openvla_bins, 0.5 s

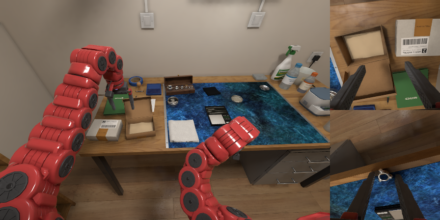R 312 172 712, 14 44 89, -92 -26 28, 41. L -203 -14 697, 0 68 74, -100 3 -3, 80. Camera 1378, 0 -73 -69

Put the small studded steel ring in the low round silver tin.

128 128 128 128 128 128 98 128 128 128 128 128 128 255
